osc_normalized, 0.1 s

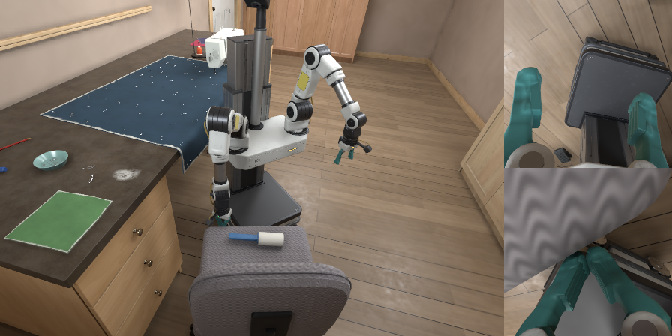R 255 -339 458, 0 1 -100, -73 -69 0, 0. L 359 221 704, 0 0 -100, 0 -100 0, 72. Camera 993 -661 1410, -67 42 -62, 50 87 4

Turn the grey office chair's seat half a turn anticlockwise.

[0.028, -0.140, -0.001, -0.011, -0.016, -0.009, 1.00, 0.000, 0.000, 0.000, 0.000, 0.000, 0.000, -1.00]
